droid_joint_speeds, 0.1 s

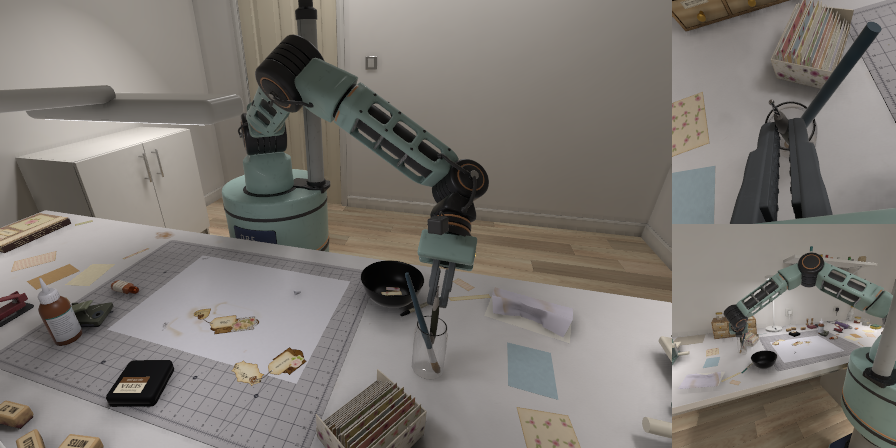R joints -37 60 42 81 -98 72 120, 515 552 859, 76 -6 -64, -8 -100 0, 7. Torso joints 50. Camera 971 555 1231, -84 -30 -44, -32 95 -3

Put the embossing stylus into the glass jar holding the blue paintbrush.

[-0.03, 0.10, -0.06, -0.05, -0.05, -0.03, 0.05, 0.72, 0.000]
